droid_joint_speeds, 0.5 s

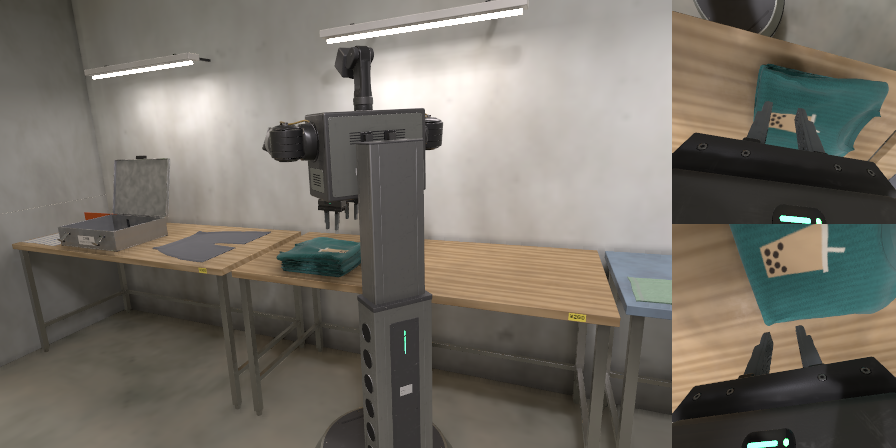R joints 97 17 -125 89 -55 6 -149, 562 -167 220, 3 3 -100, 75 66 5, 33. L joints 91 -6 -112 98 -70 -4 145, 426 -14 220, 3 3 -100, 75 66 5, 33. Torso joints 912. Base. Camera -1243 640 646, 90 -36 -23, -39 -92 -6

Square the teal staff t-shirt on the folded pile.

[0.00, 0.00, 0.00, 0.00, 0.00, 0.00, 0.00, 0.70, 0.02, 0.15, -0.09, -0.05, 0.10, 0.02, -0.57, 0.62, 0.000, 0.000, 0.000, 0.000]
